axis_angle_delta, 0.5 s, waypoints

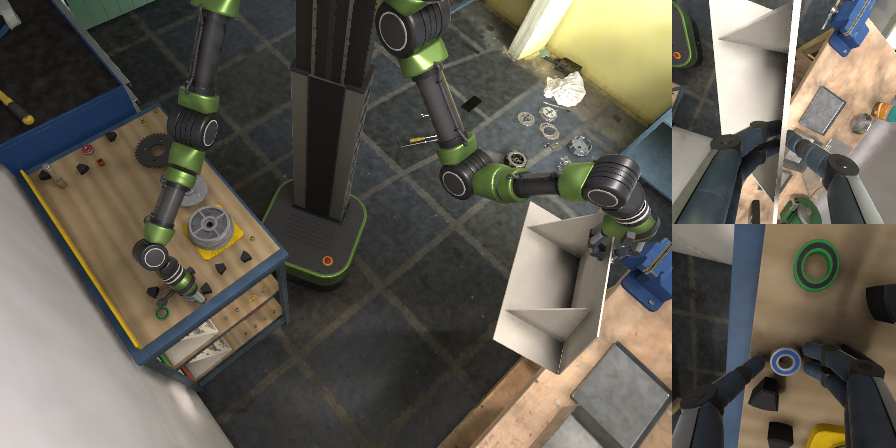R 645 -158 876, 0 0 -100, -22 -98 0, 41, tips 0 -30 145, 12 28 147, -12 28 147. L 341 782 1344, 2 23 -97, 7 97 23, 0, tips 0 6 145, 12 -8 146, -12 -8 146. Base. Camera 904 297 2176, -44 -9 -89, -33 94 7

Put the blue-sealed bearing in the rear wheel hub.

right position: 0.0 0.0 0.1; rotation: 0.95 0.20 0.25 0.2; gripper: 2.3; thumb: 0.0 0.9 0.0; index: 0.0 -0.9 0.0; middle: 0.0 -0.9 0.0
left position: 0.1 -0.1 0.1; thumb: 0.0 -2.1 -1.2; index: 0.0 2.1 -1.2; middle: 0.0 2.3 -1.3
base: 0.0 0.0 0.0
